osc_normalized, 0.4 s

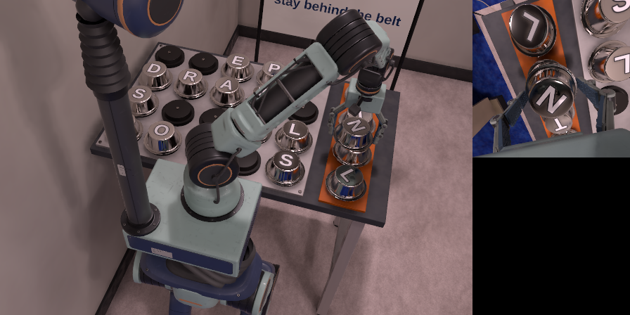R 419 -305 81, 0 -1 -100, 1 100 -1, 115. Base. Camera -604 -212 1127, 62 15 -77, 27 -96 3

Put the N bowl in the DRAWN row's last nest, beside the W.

[0.379, 0.519, 0.000, 0.001, 0.002, 0.693, -0.56, 0.000, 0.000, 0.000]
